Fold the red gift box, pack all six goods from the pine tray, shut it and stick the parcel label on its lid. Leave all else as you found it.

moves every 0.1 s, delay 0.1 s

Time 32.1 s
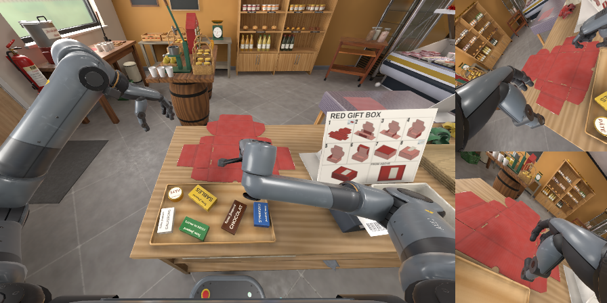C546 R512610344501598518506482598024t517517608i526573609m506544575r487540567e596587284 L440575356500600500435500424072t517497623i528409625m506408625r483408621e383576276 E500546

R502504499 L524521510501516500500
R502504500 L524520510500516500500
R502503500 L525520511500516500500
R503504500 L525520511500516500500
R503505499499499500500 L525521510500516499500
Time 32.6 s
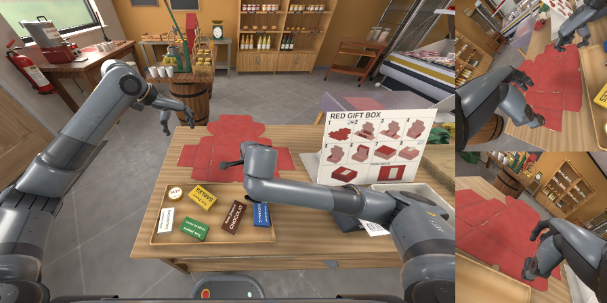C546 R513612343501598518506482598024t517518607i526573609m506544575r487540567e597587283 L454586362499600500415499447072t517497623i528409625m506408625r483408621e392580284 E500546

R502505499 L524521509500515499500
R502504499500500500500 L525522509501514500500
R502503500 L527523510501513500500
R502503500 L530526509500511500500
R503504500 L532530508500509500500
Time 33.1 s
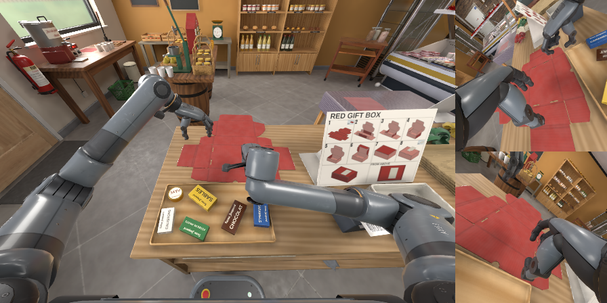C546 R515614343501598517505483598024t517518607i526573609m506544575r487540567e599588281 L470600368500600500403500476072t517497623i528409625m506408625r483408621e405583294 E500546

R503505499 L533531507501509500500
R502505499 L532530506501509500500
R502504499 L531530506501509500500
R503504499 L528530505500508499500
R502503499 L521531503500505499500
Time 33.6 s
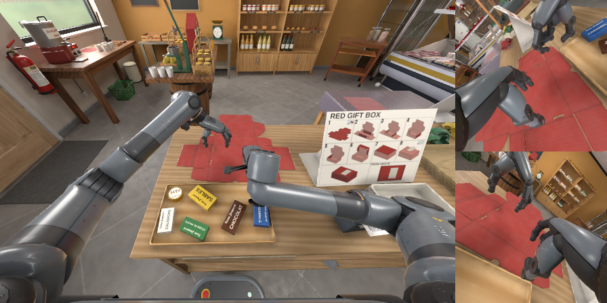C546 R516617343501598517505483598024t517518607i526573609m506544575r487540567e600588280 L486615372499600500400499491072t517497623i528409625m506408625r483408621e417585299 E500546

R501502499 L512529501501503500500
R501502499 L504525500
L500519499
R500501500 L499509499
hold
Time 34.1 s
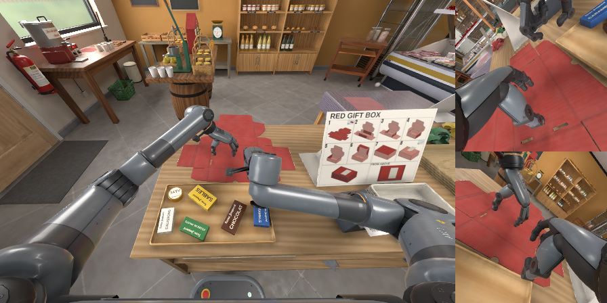C546 R517618342501598517505483598024t517518607i526573609m506544575r487540567e601588278 L492630373500600500400500497072t517497623i528409625m506408625r483408621e423589299 E500546

L500499500
hold
L500501500
L500506500
L500510500
L500510500
